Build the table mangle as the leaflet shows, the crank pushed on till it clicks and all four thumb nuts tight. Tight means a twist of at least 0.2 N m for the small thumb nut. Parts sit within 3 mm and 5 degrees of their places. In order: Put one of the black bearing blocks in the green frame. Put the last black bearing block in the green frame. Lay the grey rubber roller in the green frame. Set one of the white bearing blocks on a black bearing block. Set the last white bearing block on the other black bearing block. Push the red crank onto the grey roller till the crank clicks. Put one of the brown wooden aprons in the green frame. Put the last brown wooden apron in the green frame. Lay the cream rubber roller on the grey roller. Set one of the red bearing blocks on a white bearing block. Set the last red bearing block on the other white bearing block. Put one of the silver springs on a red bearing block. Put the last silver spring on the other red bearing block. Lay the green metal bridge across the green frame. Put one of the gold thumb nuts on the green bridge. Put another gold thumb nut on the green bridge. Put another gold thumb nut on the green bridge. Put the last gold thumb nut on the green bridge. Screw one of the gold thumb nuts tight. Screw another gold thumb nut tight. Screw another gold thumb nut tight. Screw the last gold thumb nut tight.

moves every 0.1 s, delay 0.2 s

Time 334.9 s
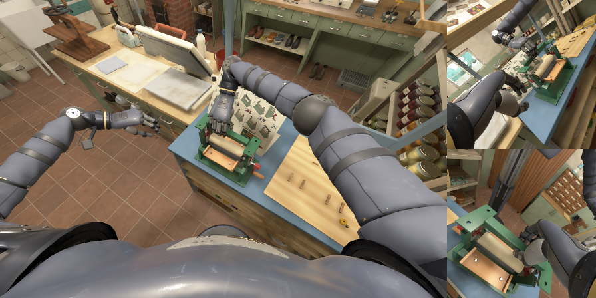C559 R499625350501600493460494408017t518532624i520565626m504563625r487561621l473558609e549569315 L428623347541590515415543469020t515470625i524436626m507436626r490460566l478461559e369587259

hold
R501500499
R502503500499499499500
R501505500498499499500e492496499
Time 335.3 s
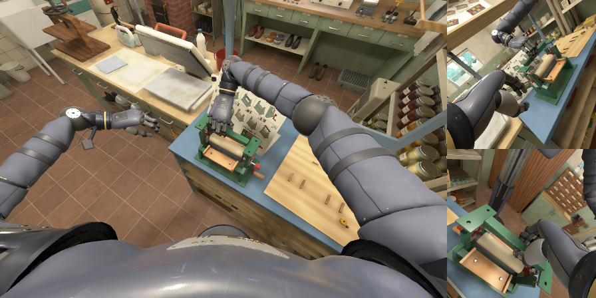C559 R499625349502600493460495408017t518532624i520565626m504563625r487561621l473558609e550569315 L428623346541590515415543469020t515470625i524436626m507436626r490460566l478461559e369587259

R499504499e495497500
R499504500e496499500
R500505499
R501503499
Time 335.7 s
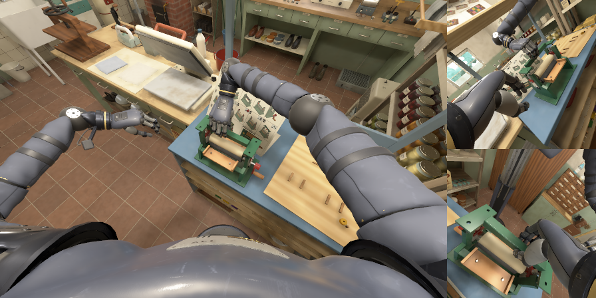C559 R499627349503600491461493408017t518532624i520565626m504563625r487561621l473558609e547568315 L428623346541590515415543469020t515470625i524436626m507436626r490460566l478461559e369587259

hold
hold
hold
R500503500
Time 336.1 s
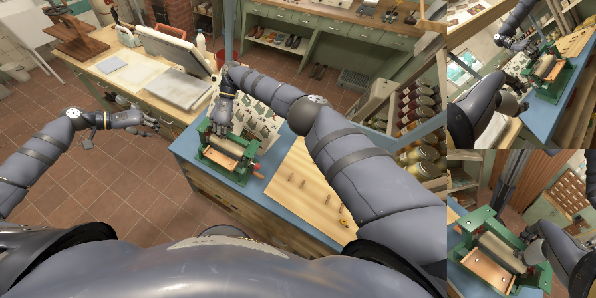C559 R499629349503600491461493408017t518532624i520565626m504563625r487561621l473558609e546569315 L428623346541590515415543469020t515470625i524436626m507436626r490460566l478461559e369587259

R500507500
R500508499
R500506499
hold
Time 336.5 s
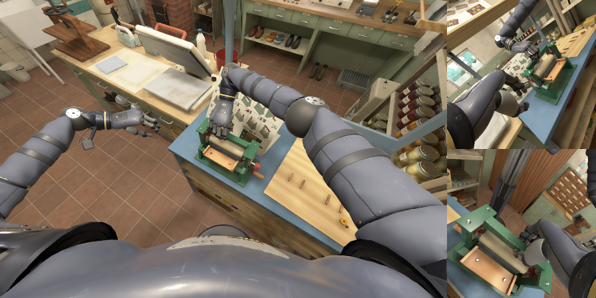C559 R499632349503600491461493408017t518532624i520565626m504563625r487561621l473558609e545570314 L428623346541590515415543469020t515470625i524436626m507436626r490460566l478461559e369587259

hold
hold
R500499500t499523491i500488497m500493497r500497499
Rt499507498i500496499m500498499r500499500
